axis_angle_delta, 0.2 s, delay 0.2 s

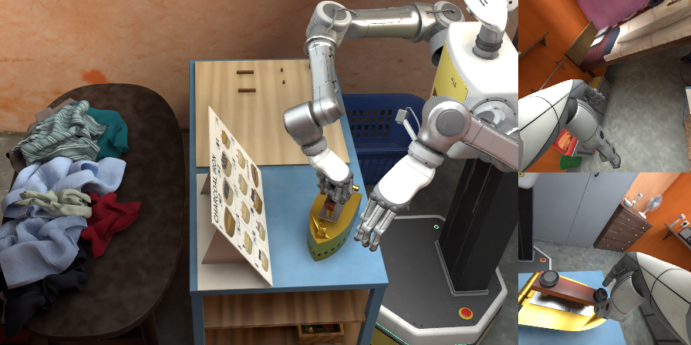R 471 261 175, 0 -1 -100, -75 66 -1, 23, tips 14 24 134, 17 78 135, 6 47 79, -11 44 71. L 460 603 467, 0 0 -100, -77 -64 0, 104, tips 9 10 133, 25 -112 135, 7 -113 135, -11 -113 131. Base. Camera 797 1433 1446, -8 -70 -71, -100 8 3

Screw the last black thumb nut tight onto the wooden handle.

right position: -1.1 -1.5 3.5; gripper: 3.9; thumb: -0.1 -1.1 0.0; index: 0.0 1.0 0.0; middle: 0.0 0.0 0.0; ring: 0.0 0.0 0.0
left position: 0.0 0.0 0.0
base: 0.0 0.0 0.0
